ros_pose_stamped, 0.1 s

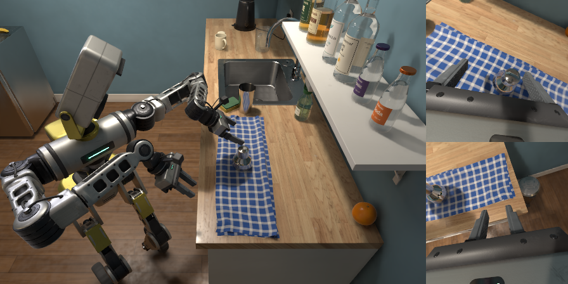R 423 139 1072, 50 43 -75, 65 -76 0, 35. L 330 461 1053, 42 64 -64, 84 -55 0, 110. Camera 859 -202 1775, -52 52 -68, 71 71 0
right_pose: {position: {x: 0.4234, y: 0.1388, z: 1.0719}, orientation: {x: -0.878, y: -0.325, z: -0.329, w: 0.123}}
right_gripper: {position: 0.0346}
left_pose: {position: {x: 0.3302, y: 0.4611, z: 1.0527}, orientation: {x: -0.797, y: -0.432, z: -0.371, w: 0.201}}
left_gripper: {position: 0.1095}

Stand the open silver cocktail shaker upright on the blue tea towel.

right_pose: {position: {x: 0.4234, y: 0.1387, z: 1.0718}, orientation: {x: -0.878, y: -0.325, z: -0.329, w: 0.123}}
left_pose: {position: {x: 0.2930, y: 0.5026, z: 1.0625}, orientation: {x: -0.779, y: -0.462, z: -0.364, w: 0.216}}
left_gripper: {position: 0.1100}
